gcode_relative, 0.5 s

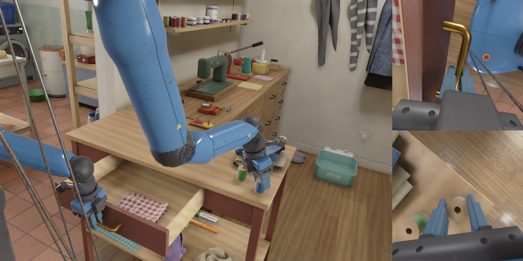R 564 -390 860, 28 -24 -93, -64 -77 0, 35. L 226 39 735, 16 0 -99, -99 -1 -16, 12. Base. Camera -302 -546 1419, 82 40 -42, 46 -88 7

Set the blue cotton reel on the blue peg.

T1 G91 G1 X0.4 Y-0.4 Z14.1 A0.0 B0.0 C0.0 S29.1
T2 G91 G1 X14.2 Y-0.1 Z0.1 A-0.1 B-1.6 C0.1 S8.3
